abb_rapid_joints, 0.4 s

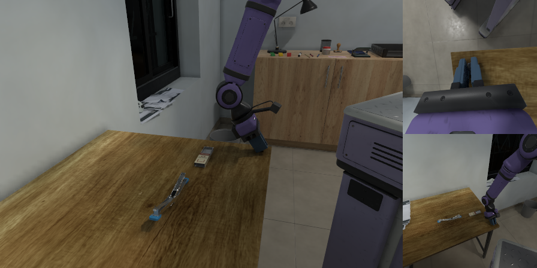R joints -44 65 9 97 -11 51 9, 557 326 20, -34 -41 -85, -77 64 0, 9. Camera -11 833 402, 80 -43 -41, -48 -88 -2
MoveAbsJ [-43.8,65.4,9.1,96.5,-11.0,51.1,8.8], vmax, fine, tool0;
g_MoveTo 9.0;

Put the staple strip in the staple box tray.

MoveAbsJ [-43.5,62.5,9.4,98.2,-10.7,52.4,8.6], vmax, fine, tool0;
g_MoveTo 7.0;
